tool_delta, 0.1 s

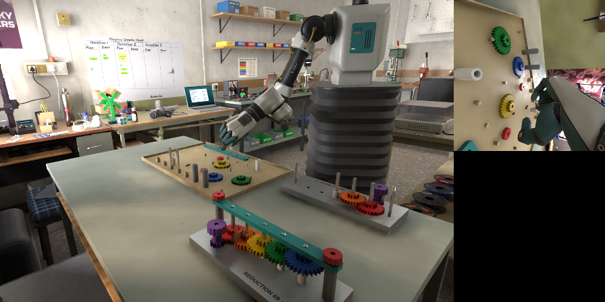R -8 270 900, -53 78 35, -55 0 -83, 22, tips 16 21 106, 17 73 108, 6 44 75, -9 40 66, -21 39 59. Base. Camera 1160, -1 30 95, 100 3 0

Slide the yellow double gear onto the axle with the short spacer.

R500501503509513511501t500500500i500500501m500501499r500500500l500500500 B500500500
